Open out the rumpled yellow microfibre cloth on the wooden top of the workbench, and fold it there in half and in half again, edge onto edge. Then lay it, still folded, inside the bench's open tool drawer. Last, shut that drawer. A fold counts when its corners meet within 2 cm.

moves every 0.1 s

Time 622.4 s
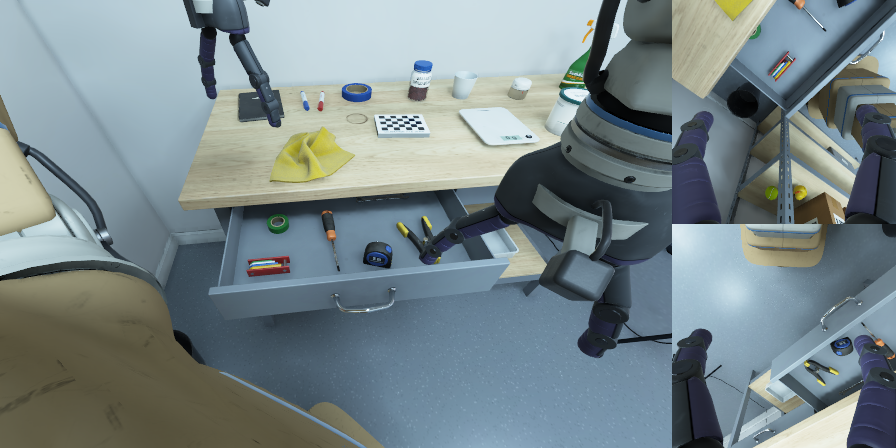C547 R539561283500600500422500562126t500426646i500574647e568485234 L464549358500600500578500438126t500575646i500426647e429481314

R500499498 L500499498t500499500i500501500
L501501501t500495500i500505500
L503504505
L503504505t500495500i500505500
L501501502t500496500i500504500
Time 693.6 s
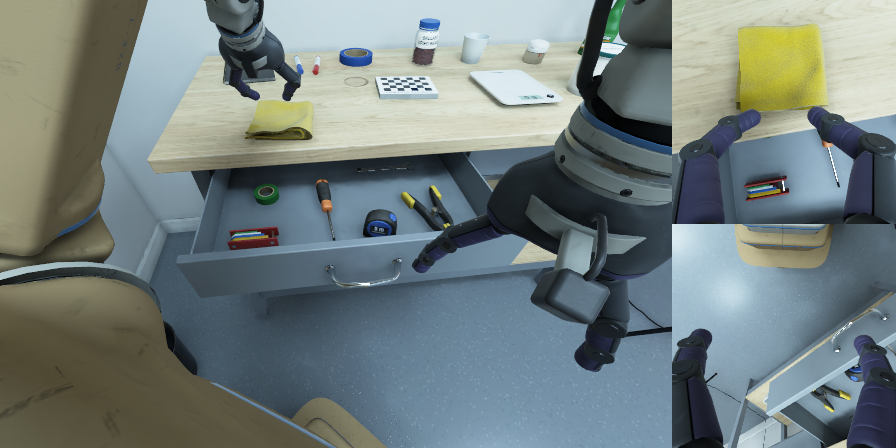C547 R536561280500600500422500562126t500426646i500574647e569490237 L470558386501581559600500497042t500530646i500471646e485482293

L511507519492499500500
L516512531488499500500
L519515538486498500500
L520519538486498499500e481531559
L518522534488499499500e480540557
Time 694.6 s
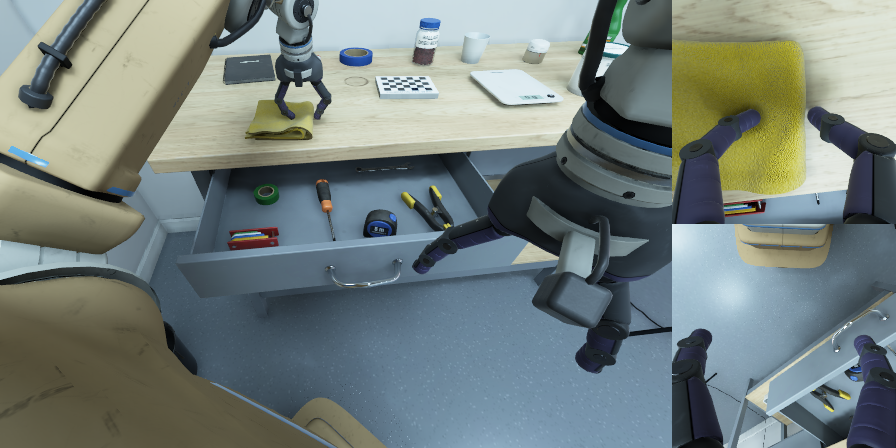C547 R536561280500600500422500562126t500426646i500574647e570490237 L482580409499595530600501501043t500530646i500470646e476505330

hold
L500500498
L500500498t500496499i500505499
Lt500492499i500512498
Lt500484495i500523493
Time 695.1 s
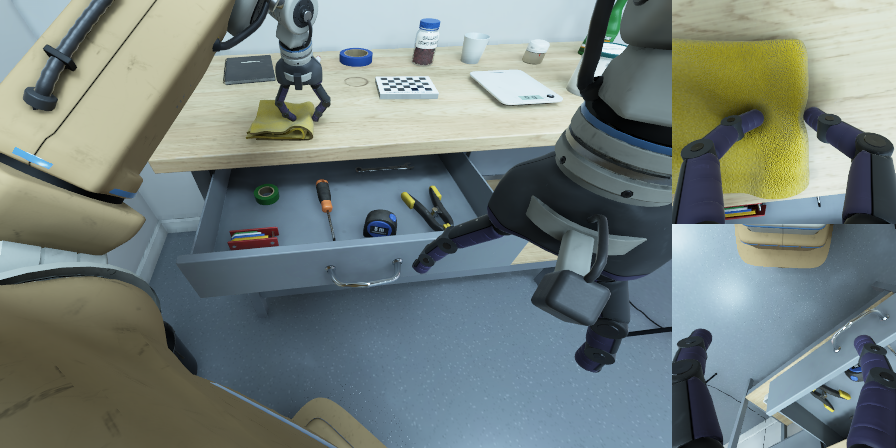C547 R536561280500600500422500562126t500426646i500574647e569490237 L482581409499595531600501501031t500524645i500476645e476506330

Lt500477491i500534486
Lt500477491i500532485
Lt500482494i500524489
L500499498t500483494i500524489
Lt500482492i500525487
Lt500481491i500527486
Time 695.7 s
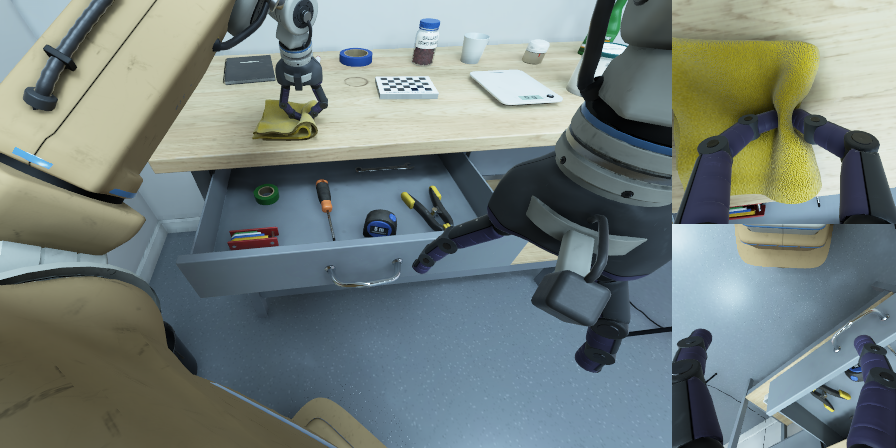C547 R536561280500600500422500562126t500426646i500574647e569490237 L482581409499595531600500501005t500512643i500491642e476506330

Li500527485
hold
Lt500480490
hold
Li500528484
L500497498
L497488498
L492477499
L488466498t500479490
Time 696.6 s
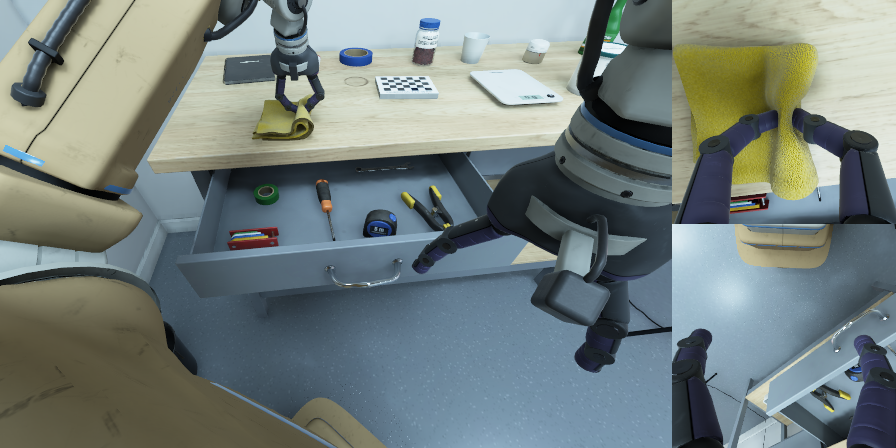C547 R536561280500600500422500562126t500426646i500574647e569490237 L480574409500595531600500501005t500512643i500491643e474504329

L484459497
L478461497
L471465498t500479489i500529483
L467468498
L465470498
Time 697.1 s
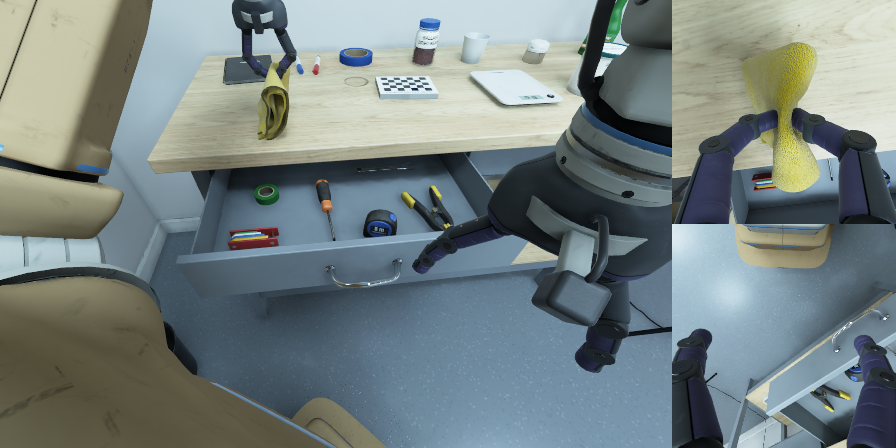C547 R536561280500600500422500562126t500426646i500574647e570490237 L466556409500595531600500500005t500512644i500490643e463495328

L465471497
L467473497
L474479497
L481485498
L490491498
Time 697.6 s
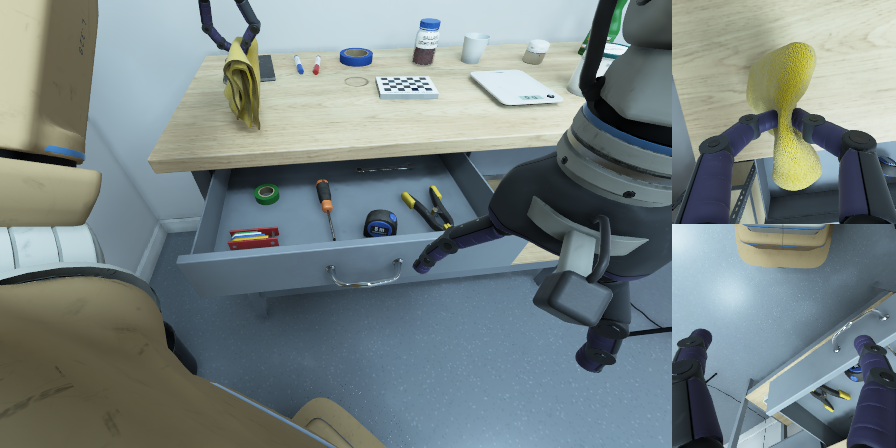C547 R537561280500600500422500562126t500426646i500574647e570490237 L451545409500595531600500501005t500512644i500490643e450492328

hold
L500498498
hold
hold
hold
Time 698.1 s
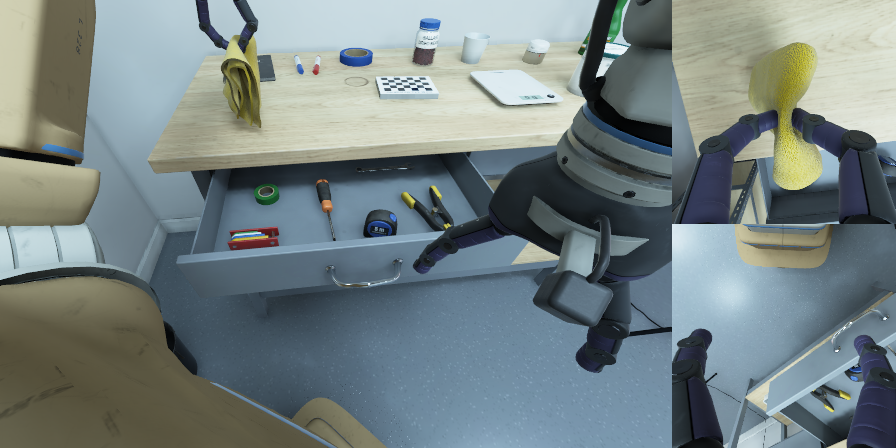C547 R537561280500600500422500562126t500426646i500574647e570490237 L451545409499595531600500501005t500512644i500490643e448492328

hold
hold
hold
hold
hold
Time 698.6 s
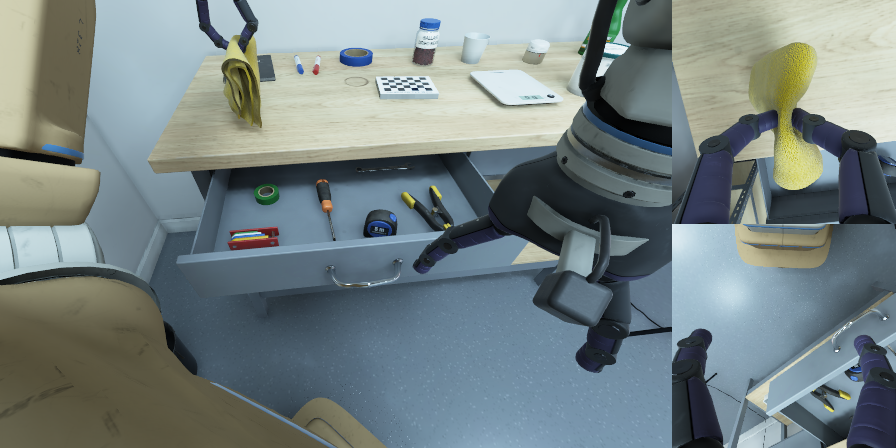C547 R537561280500600500422500562126t500426646i500574647e570490237 L451545409499595531600500501005t500512644i500490643e449492328

hold
hold
hold
hold
hold
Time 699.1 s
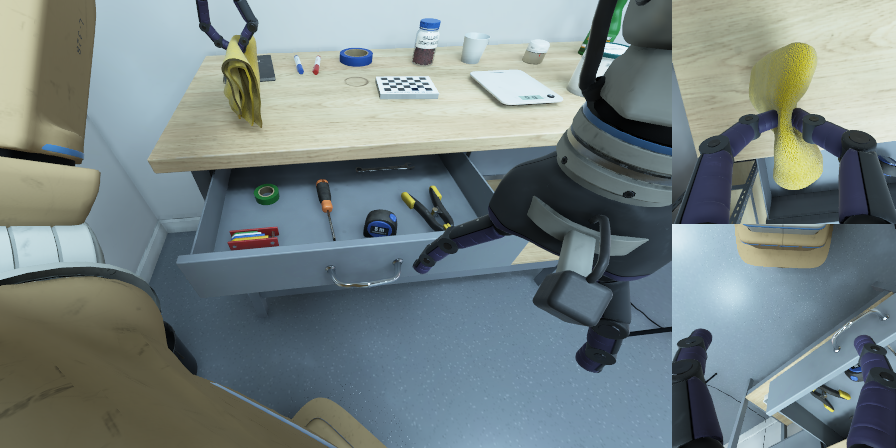C547 R537561280500600500422500562126t500426646i500574647e570490237 L451545409499595531600500501005t500512644i500490643e449492328

hold
hold
hold
hold
hold
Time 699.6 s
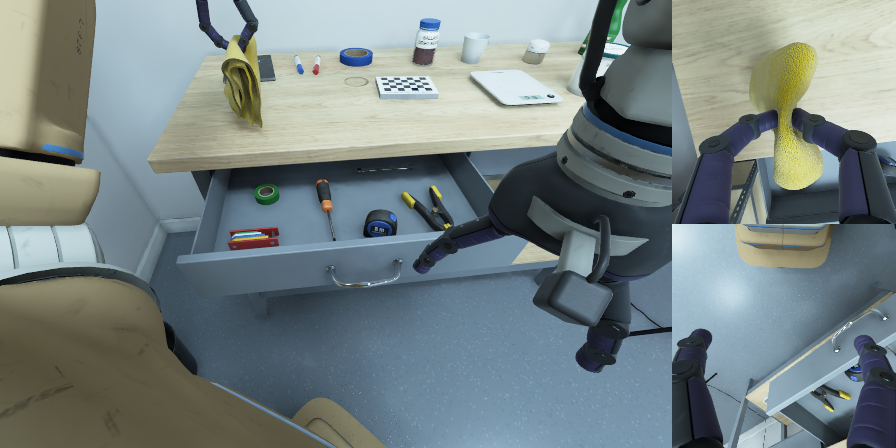C547 R537561280500600500422500562126t500426646i500574647e570490237 L451545409499595531600500501005t500512644i500490643e449492328

hold
hold
hold
hold
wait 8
L505510497
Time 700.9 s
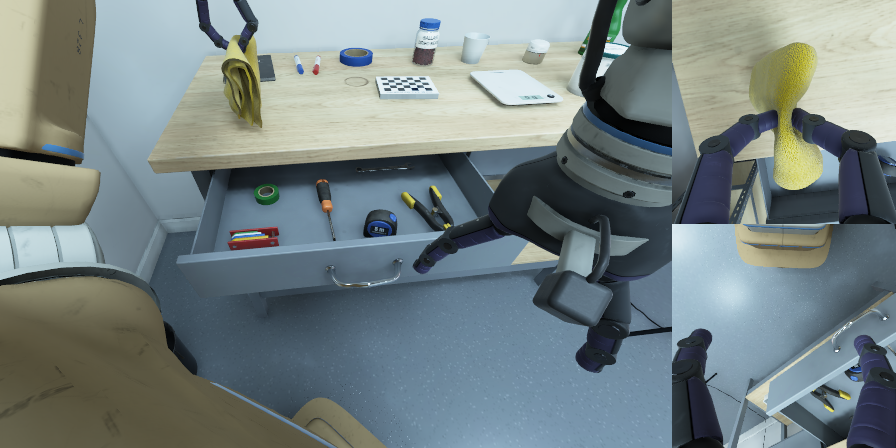C547 R537561280500600500422500562126t500426646i500574647e570490237 L451545409499595531600500501005t500512644i500490643e449492328

L511521497
L516525498
L519524498
L523521498
L526519498
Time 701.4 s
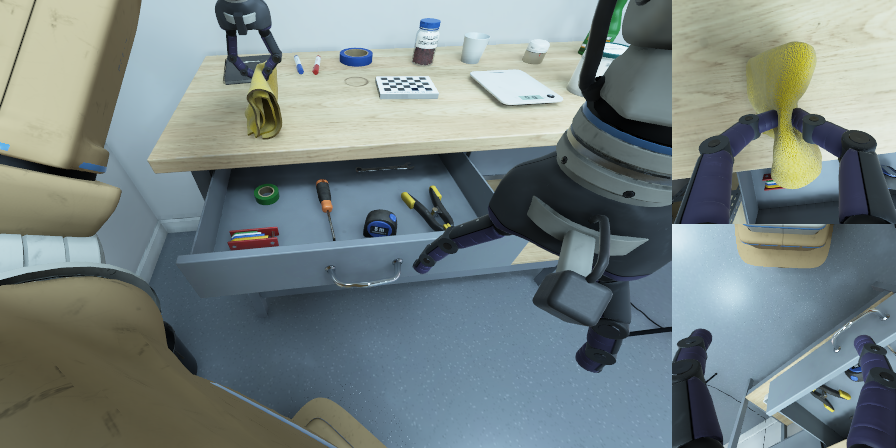C547 R537561280500600500422500562126t500426646i500574647e570490237 L462559409499595531600501501005t500512644i500490643e460495329

L526518498
L525518498
L524519498
L524520498
L521518498
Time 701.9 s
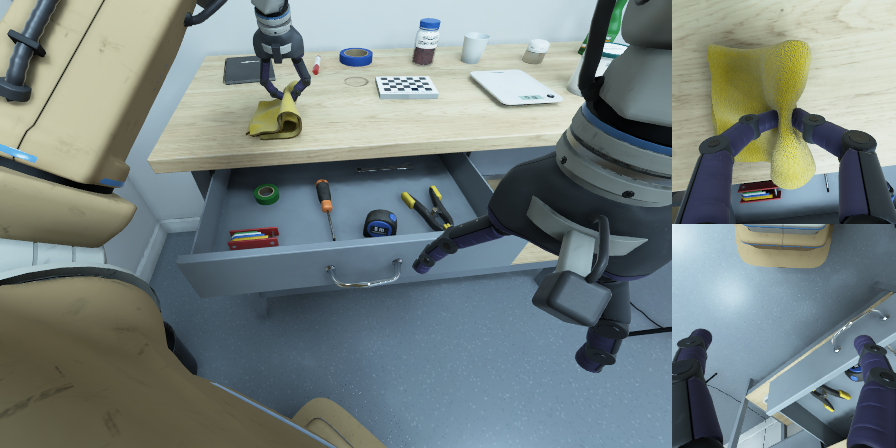C547 R537561280500600500422500562126t500426646i500574647e570490237 L475570410499595530600501501005t500512644i500490643e470500329

L519517498
L516515498
L513513498
L507507498
hold
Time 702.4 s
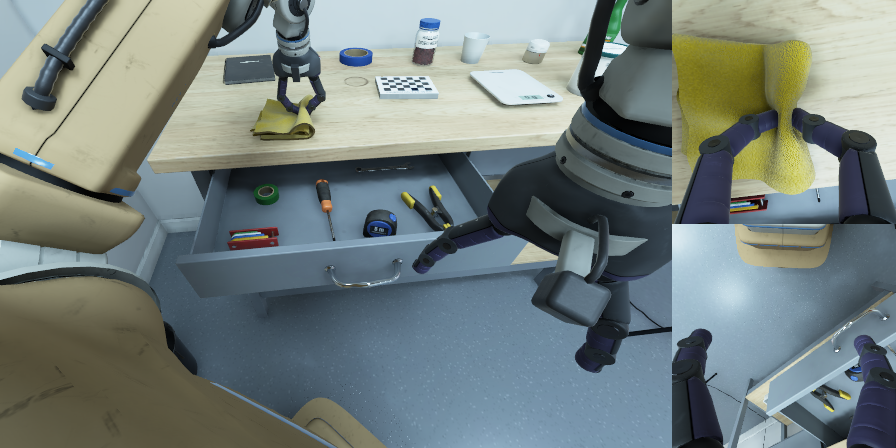C547 R536561280500600500422500562126t500426646i500574647e569490237 L481577409499595531600501501005t500512644i500490643e475505330

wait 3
Lt500487494i500519491
Lt500504500i500498500
Lt500516502i500483503
Lt500517502i500480503
Lt500515501i500481502
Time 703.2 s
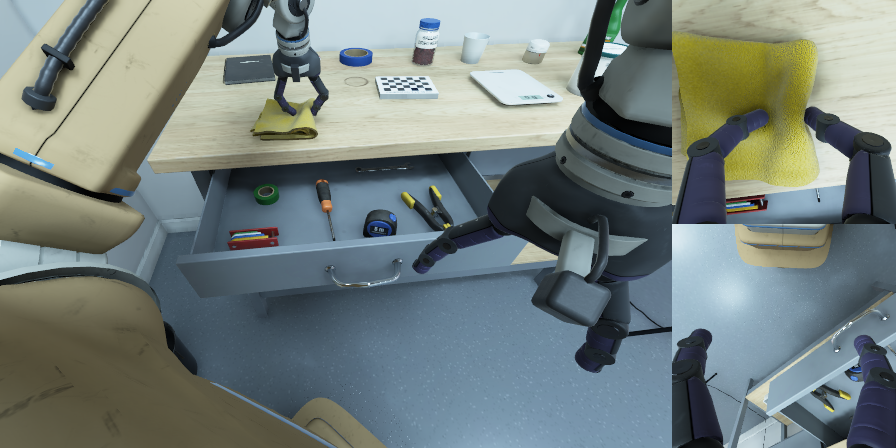C547 R536561280500600500422500562126t500426646i500574647e569490237 L481577410499595531600500501036t500528646i500475646e475505330

Lt500505500i500492501
Li500498500
Li500502500
Lt500493499i500511498e496497500
Lt500488497i500518495
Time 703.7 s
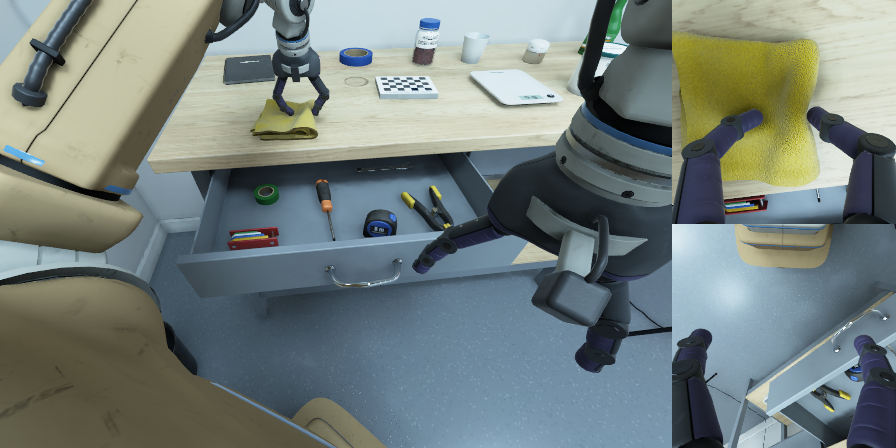C547 R536561280500600500422500562126t500426646i500574647e569490237 L481577409500595530600500501034t500527645i500476646e474504329

L501494497t500488497i500517495
L504483498t500493499i500508498e494494499
L504474494502500500500t500498501i500501502
L495472481507500500500t500501502i500497503
L486476468512500500500
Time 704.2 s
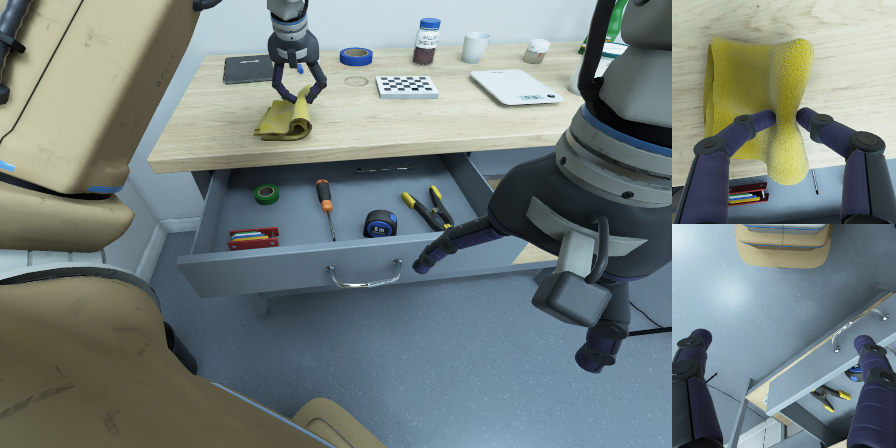C547 R537561280500600499422500562126t500426646i500574647e570490237 L480568404500593537600500500018t500519645i500485645e476496322

L479479460515500500500t500500501
L476482459516499500500i500499501
L479487466513499500500t500508501i500488502e519490460
L487493479508500501500t500510500i500487501e508495478
L495498492502500501500t500509500
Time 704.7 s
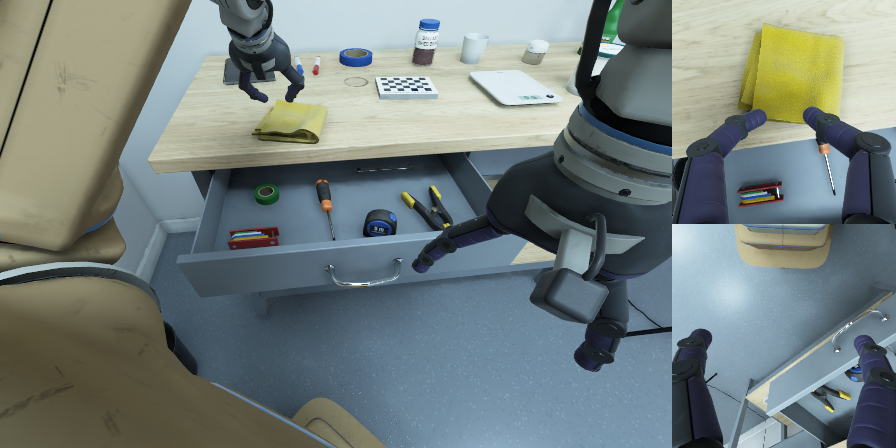C547 R536561280500600499422500562126t500426646i500574647e569490238 L471561390500582558600499500036t500527646i500474647e489487299

Lt500504500
Li500498500
L500498498
L499499501499500500500
L495502511496502499500
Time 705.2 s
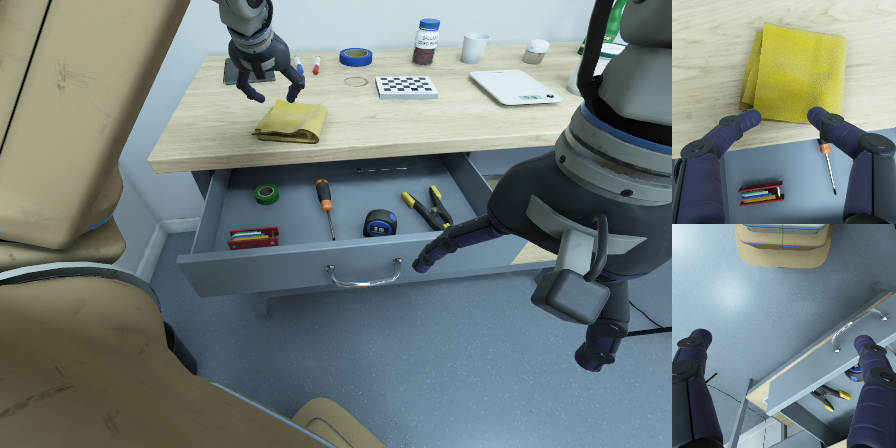C547 R536561280500600500422500562126t500426646i500574647e569490237 L470561391500583556600499500041t500529646i500472646e488487300

L491507522492504499500
L488510531489506498500
L487514535488507497500
L487519534489507497500
L489524527491506498500
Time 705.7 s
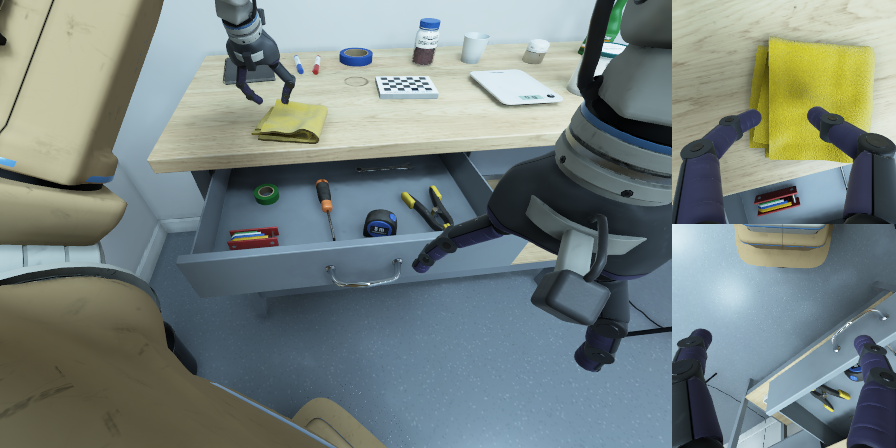C547 R536561280500600500422500562126t500426646i500574647e570490237 L464570408508593537599495490041t500529646i500471646e470493323

L492527516495504498500
L496526507498502499500
L500518501
L501511499
hold
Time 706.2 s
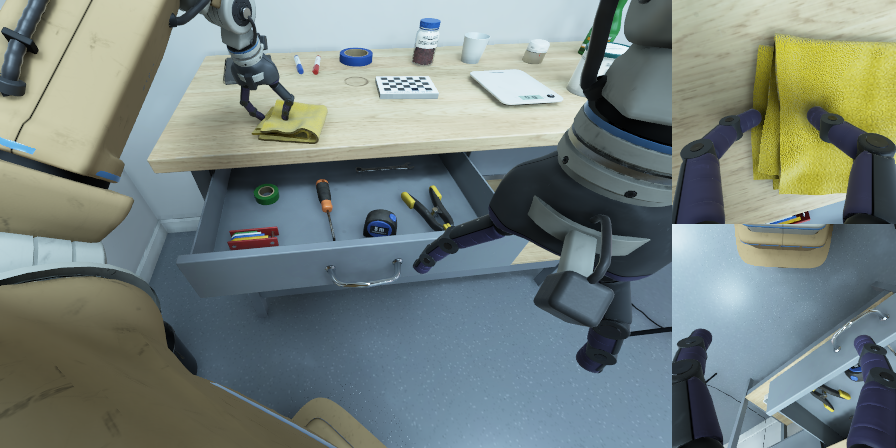C547 R537561280500600500422500562126t500426646i500574647e570490237 L463581411510594533599494487041t500529646i500471646e464502332

hold
Lt500498500i500502500
Lt500496500i500505500
hold
Lt500496500i500505500
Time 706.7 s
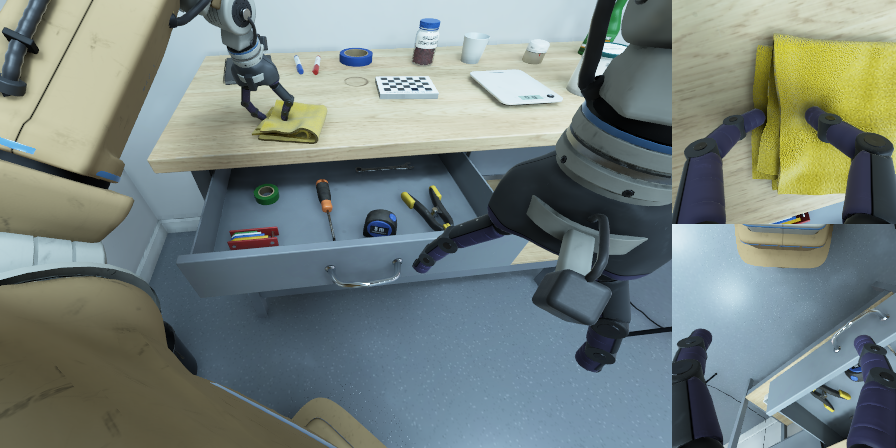C547 R537561280500600500422500562126t500426646i500574647e569490237 L463581411511594533599493487035t500527646i500475646e464502333

Lt500496500i500505500
Lt500495500i500505500
Li500505500
Lt500495500i500505500
Lt500495500i500505500
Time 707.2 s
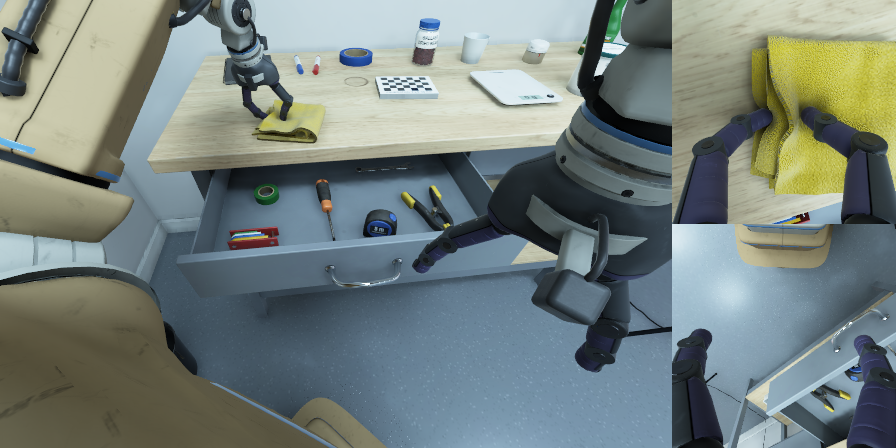C547 R536561280500600500422500562126t500426646i500574647e569490237 L463581411511594533599493487024t500523646i500482647e464502333

L499499498t500495500i500505500
Lt500494500i500505500
Lt500494500i500505500
Lt500494500i500506500
Lt500499499i500506499
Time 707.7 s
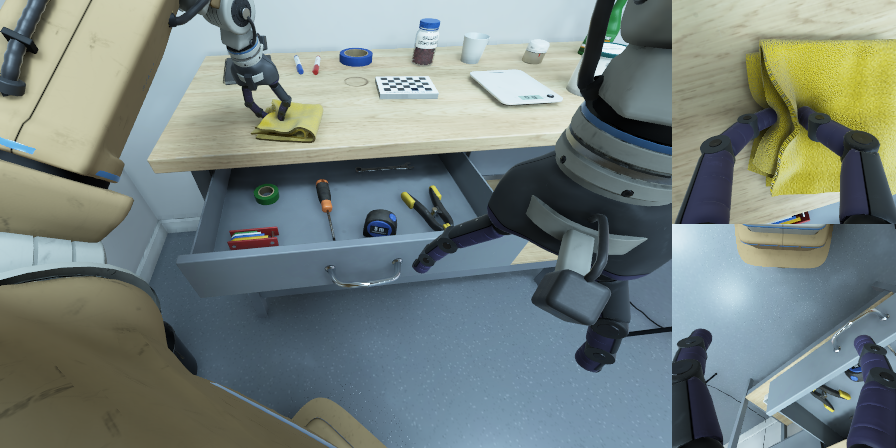C547 R536561280500600500422500562126t500426646i500574647e569490237 L463581411511594533599493487015t500519647i500487647e464502333

L499499499i500507499
Li500507499
L500499498
Li500507499
Lt500499500i500507499
Li500507499
Lt500498499i500505498
Lt500486495i500520490
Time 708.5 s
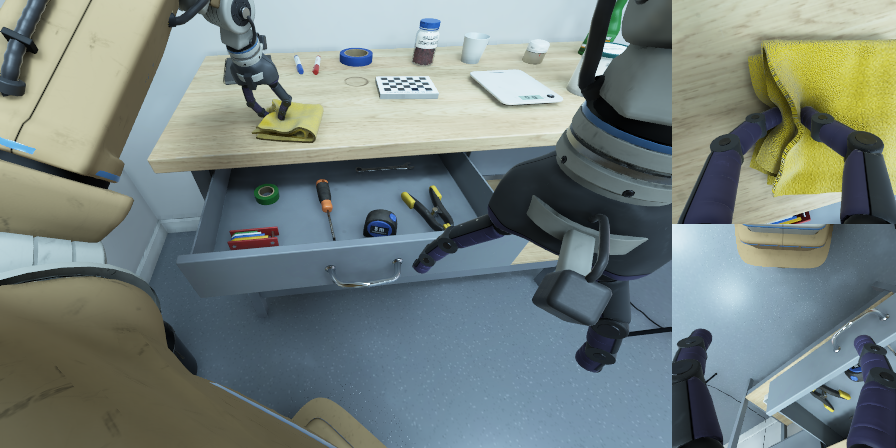C547 R537561280500600500422500562126t500426646i500574647e570490237 L463581411510594533599493487012t500521647i500493648e464502333

Lt500477490i500532479
Lt500471486i500538472
Lt500473487i500536474
hold
hold
L504490499
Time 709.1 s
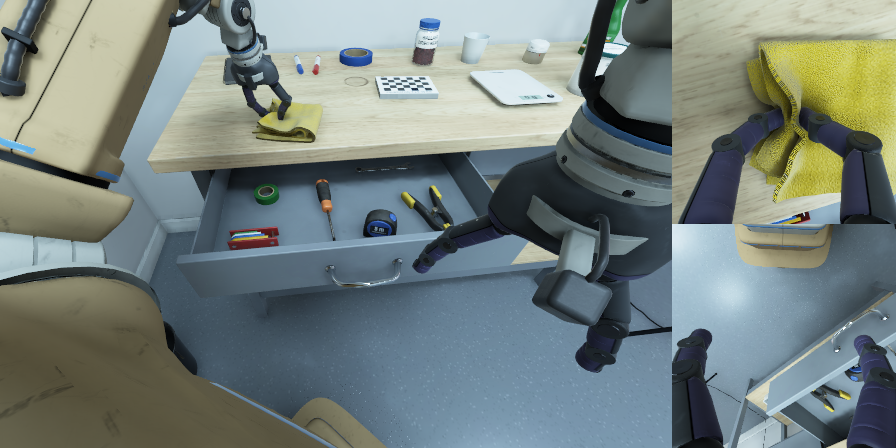C547 R537561280500600500422500562126t500426646i500574647e570490237 L463580411510594533599493487005t500518645i500496646e464502332

L508481499
L510477498
L510477499
L508481499
L505486499
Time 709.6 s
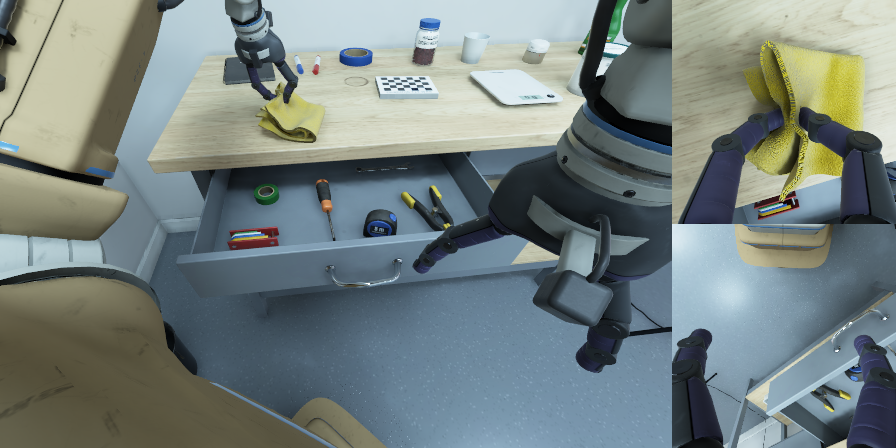C547 R537561280500600500422500562126t500426646i500574647e570490237 L468570412510594533599494487005t500518645i500496646e463498330

L503492498
L501496498
hold
hold
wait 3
L496508498
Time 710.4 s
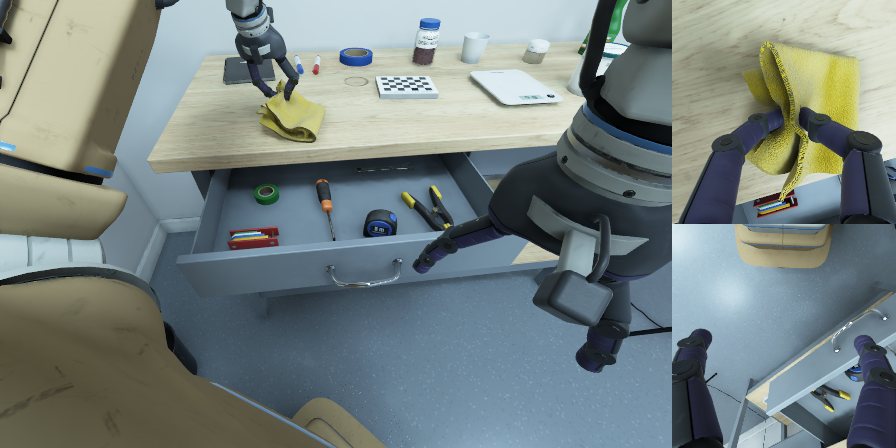C547 R537561280500600500422500562126t500426646i500574647e570490237 L468570412510594533599494487005t500518645i500496646e463498330

L491517497
L490520497
L491518497
L493513497
L496507498
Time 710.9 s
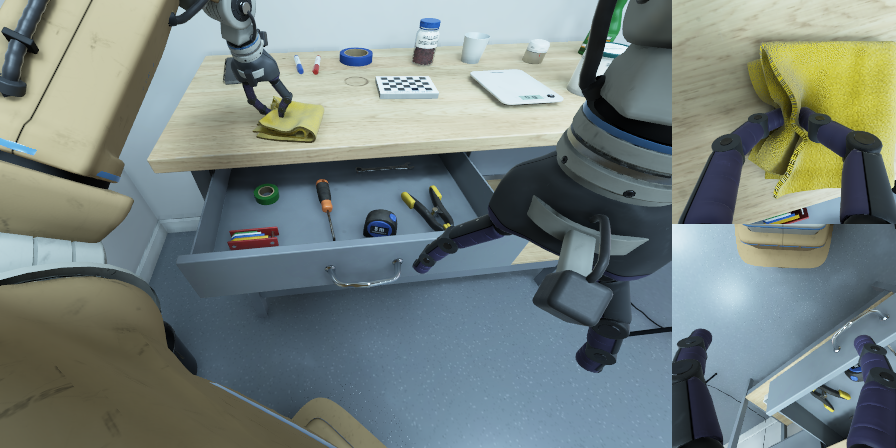C547 R537561280500600500422500562126t500426646i500574647e570490237 L463579411510594533599494487005t500518645i500496646e464501332

L498503498
hold
hold
hold
L500498498500500502500t500477489i500531478
L500497498500500503500t500490495i500510491
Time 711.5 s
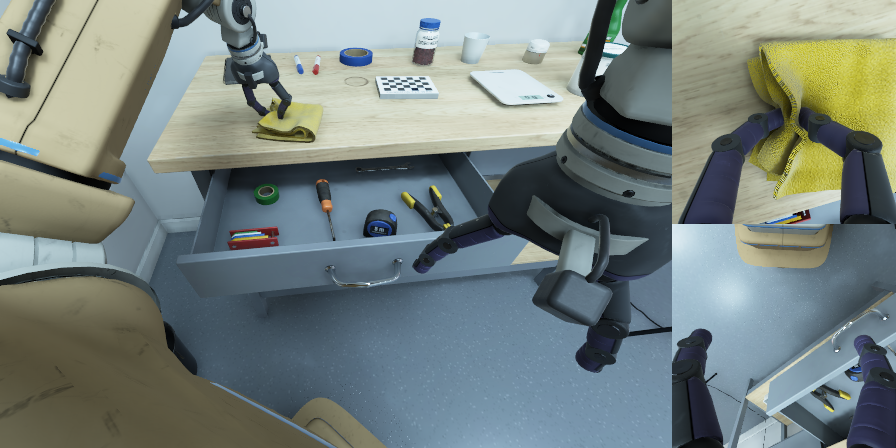C547 R537561280500600500422500562126t500426646i500574647e570490237 L463580411509594533599495487005t500518645i500496646e465502332

L501496498501500504500t500506500i500485500
L501496498501500505500t500512501i500476501
L500496498501500505500t500513502i500475501
L501496498501500504500t500511501i500483500
Lt500507501i500494500
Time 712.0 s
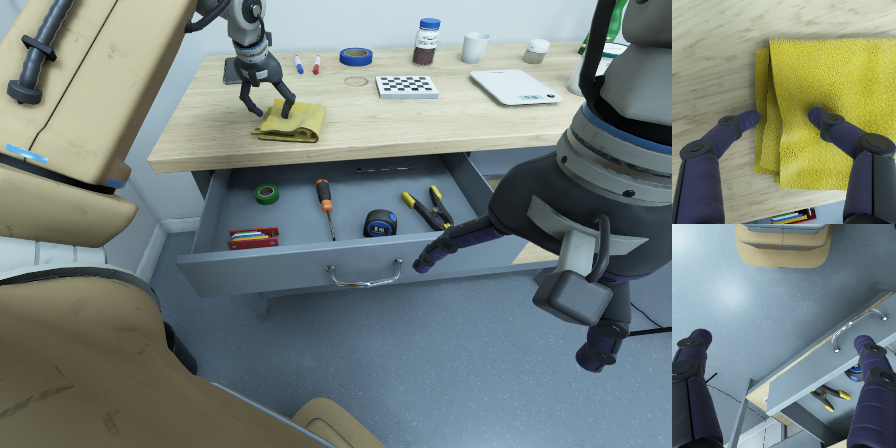C547 R537561280500600500422500562126t500426646i500574647e570490237 L463579411502594534599503487045t500531646i500469647e469502331

L500498498500500501500t500504500i500501500
L500498499i500502500
hold
Lt500499500
hold
Lt500498500
L500498498t500498500
Lt500498500
Lt500498500
L500499498t500498500
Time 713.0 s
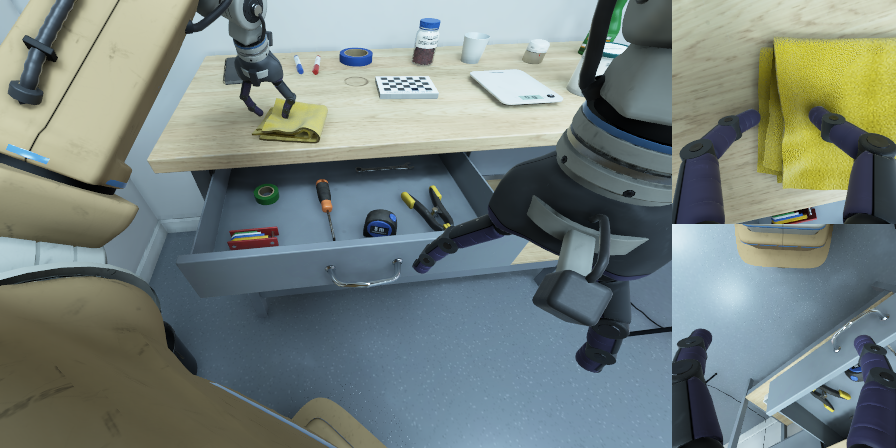C547 R537561280500600500422500562126t500426646i500574647e570490237 L463579411502594534599503487043t500531646i500471647e469502331

L502501498
L504503498500501498500
L504503497t500499500
L503502497
L502501498500500499500
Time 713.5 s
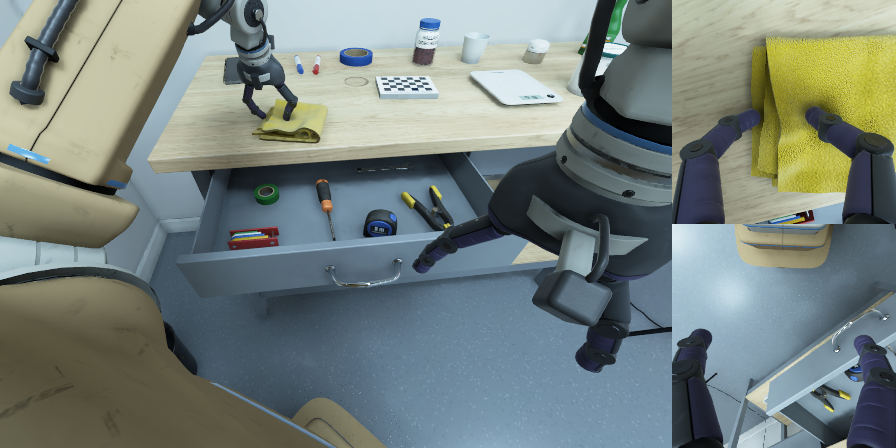C547 R537561280500600500422500562126t500426646i500574647e570490237 L464580411504594534599501486040t500527646i500471647e469502331

Lt500502500
hold
Lt500504501
Lt500497501i500505500
hold
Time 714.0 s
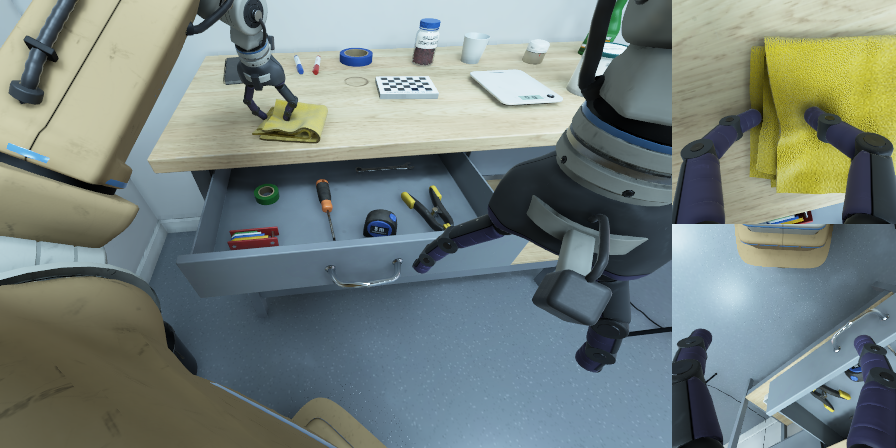C547 R537561280500600500422500562126t500426646i500574647e570490237 L465581411505594534599500486037t500526646i500473647e469503331

Lt500496500i500505500
Lt500495500i500505500
L499499499t500495500i500505500
Lt500495500i500505500
Lt500495500i500505500
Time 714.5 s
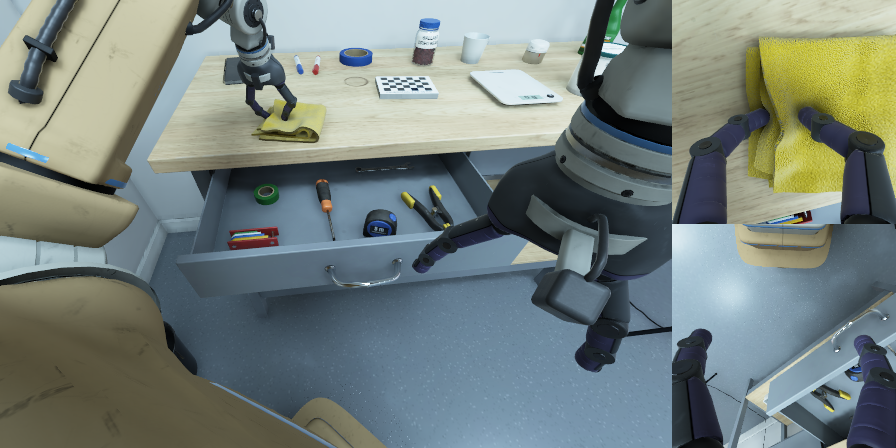C547 R536561280500600500422500562126t500426646i500574647e569490237 L465580411505594534599500486024t500521646i500480647e469503331

Lt500495500i500505500
Lt500495500i500505500
Lt500495500i500505500
L499499498t500494500i500505500
Lt500494500i500506500
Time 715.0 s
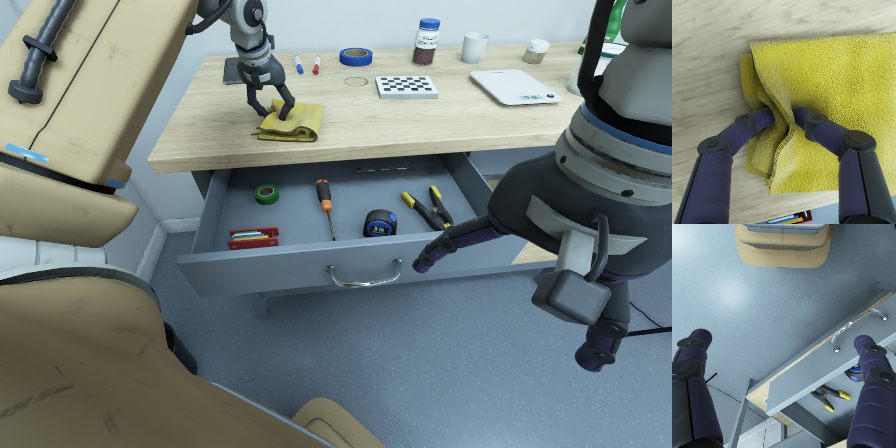C547 R536561280500600500422500562126t500426646i500574647e569490237 L465580411505594534599500486013t500515647i500485647e469502331

Lt500493499i500506499
Lt500498499i500507499
Li500507499
Li500507499
L500499498i500508499
Lt500493498i500510496
Lt500483493i500524487
Lt500474486i500536476
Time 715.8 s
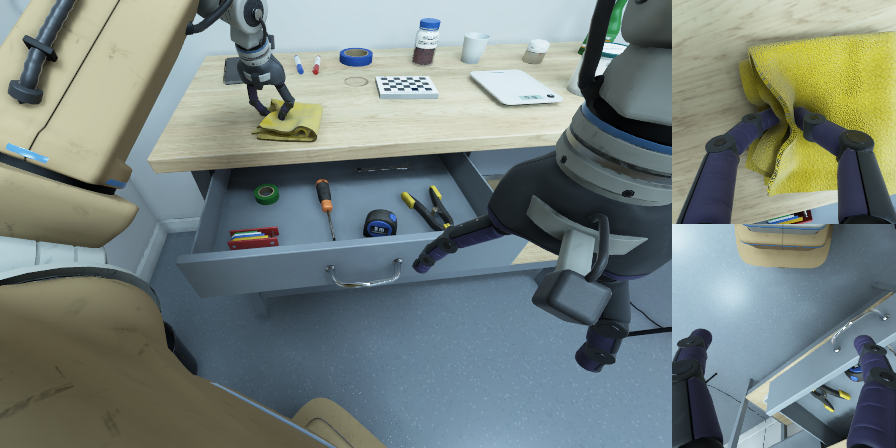C547 R537561280500600500422500562126t500426646i500574647e569490237 L465580411505594534599500486006t500513646i500490647e469502331

Lt500472485i500538474
Lt500474485
hold
Lt500475486
hold
L500497498
L502490499
L505482500
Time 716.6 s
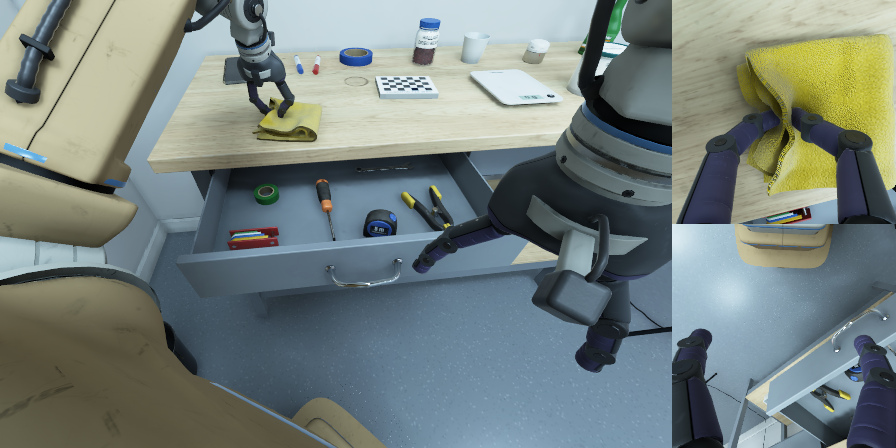C547 R536561280500600500422500562126t500426646i500574647e569490237 L465578411504594534599500487003t500511645i500492646e469502331

L506478500
L506478500
L505481500
L504486499
L502493498
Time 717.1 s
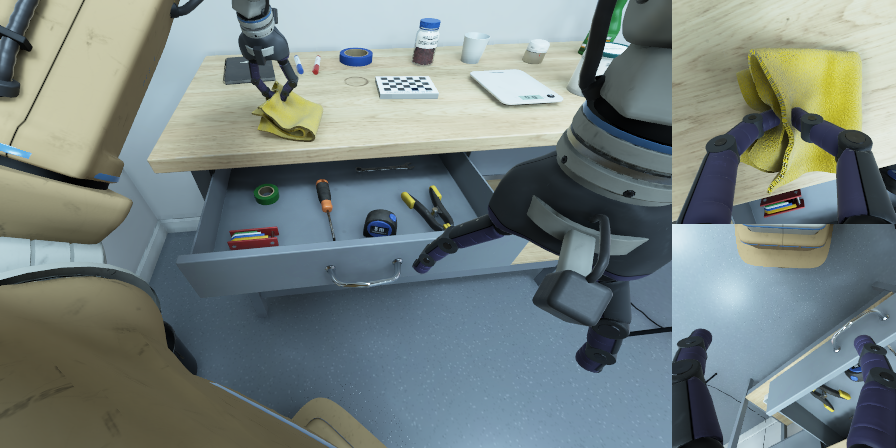C547 R537561280500600500422500562126t500426646i500574647e570490237 L468569412504594534599500487003t500511645i500492646e467499330

L500497498
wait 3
Lt500496498i500518491
Lt500502501i500495501
Li500495500
hold
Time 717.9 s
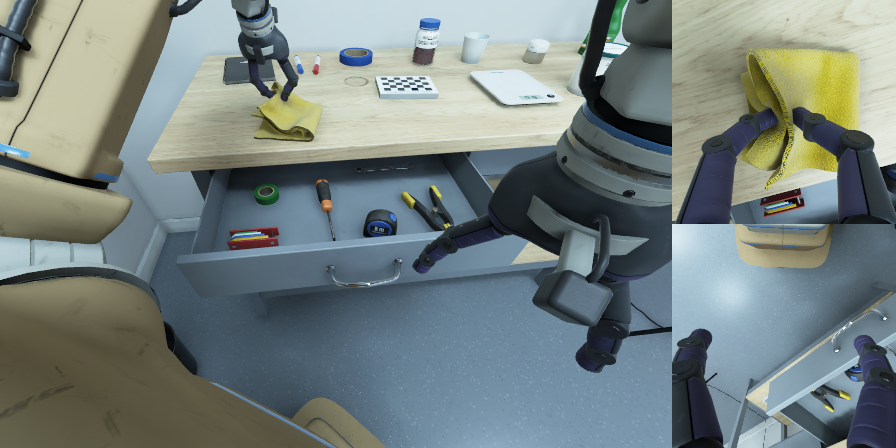C547 R537561280500600500422500562126t500426646i500574647e570490237 L468569412504594534599500486010t500514646i500487647e466499330

hold
hold
hold
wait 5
Lt500490497i500511496
hold
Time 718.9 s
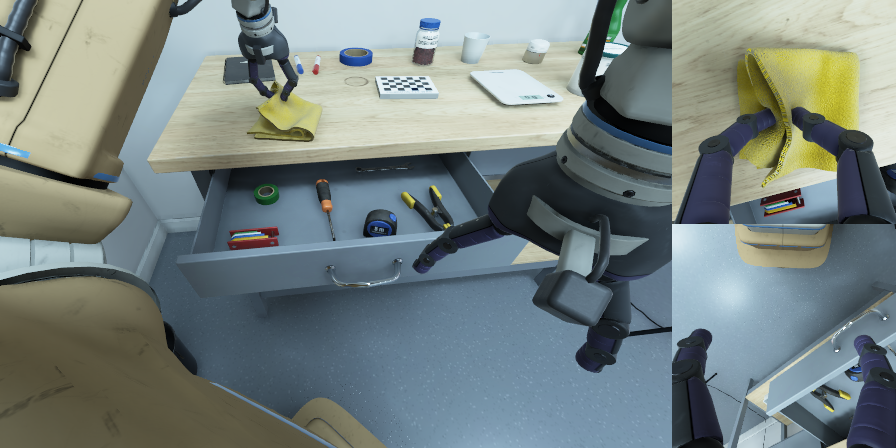C547 R537561280500600500422500562126t500426646i500574647e570490237 L468569412504594534599500486010t500513646i500486647e466499330

hold
hold
hold
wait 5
Lt500491496i500512495
L502497498t500482491i500526487
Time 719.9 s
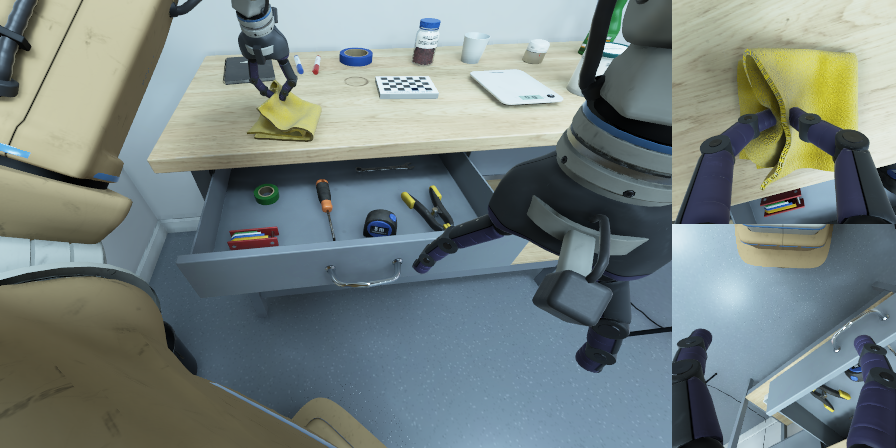C547 R537561280500600500422500562126t500426646i500574647e570490237 L468569412504594534599500486004t500509646i500488646e466499330

L508494498501500501500t500475485i500536477
L516491497502500502500t500475485
L524487496503499503500
L531483496504499503500i500535478
L536483497504499503500
